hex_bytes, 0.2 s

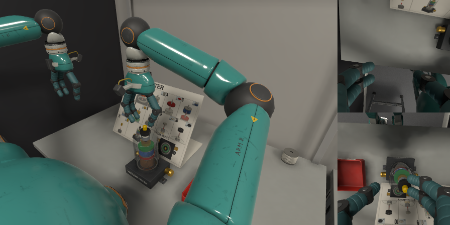R -78 290 469, 0 100 0, -85 0 52, 44, tips 0 -31 145, 12 30 147, -12 30 147. L -359 277 619, 0 100 0, 85 0 -52, 64, tips 0 41 145, 12 -39 147, -12 -39 147. Base. Camera 563, 0 50 87, 100 0 0

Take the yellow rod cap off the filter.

800800800800800800A678008008008008008008008008008008008008008008007F48008008008008008008008008008017D7873
